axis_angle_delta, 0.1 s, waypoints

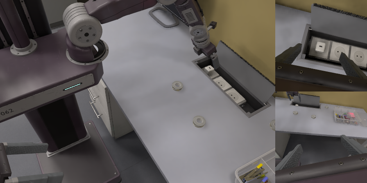R 392 -44 1054, 9 83 -55, 94 11 32, 110. L 116 750 809, 0 46 -89, 100 0 0, 109. Camera 708 22 1620, -55 31 -77, 49 87 0

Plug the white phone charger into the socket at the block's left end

right position: -0.1 0.0 0.0; rotation: 0.94 -0.32 -0.11 0.1
left position: 0.3 -1.9 1.8; rotation: 0.35 0.57 -0.74 0.8; gripper: 11.0
